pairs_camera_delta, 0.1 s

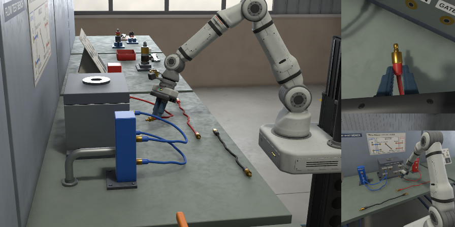R -57 11 1796, -33 94 2, -66 -24 71, 15. Camera 630, 1 -95 -31

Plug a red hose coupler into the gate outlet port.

position x=-13 y=-4 z=+7 rotation rx=-0.1 ry=+8.6 rz=+2.8 grip=-15
